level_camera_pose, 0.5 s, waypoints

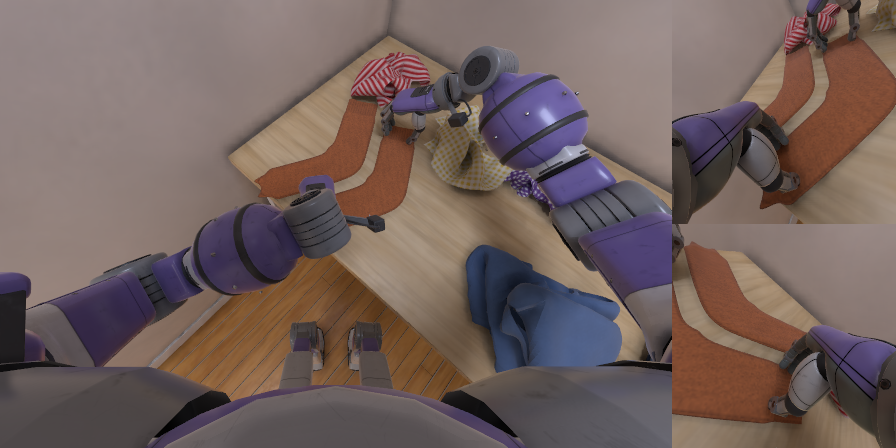R 157 474 424, 0 100 0, -85 0 53, 44, tips 15 18 124, 21 77 126, 4 77 125, -12 78 122. L -23 473 215, 0 100 0, 14 0 -99, 44, tips 15 -18 124, 21 -77 126, 4 -77 125, -12 -78 122. Base. Head 0 69. Camera 1297, 0 93 36, 100 0 0
R539618356500600500415500553044t500500500i500500500m500500500r500500500 L494618304500600500514500401044t500500500i500500500m500500500r500500500 B500500500 E500500

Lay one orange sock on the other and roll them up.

R539620356500600500415500552044t500499500i500499500m500498500 L495620304500600500515500401044t500501500i500501500m500502500
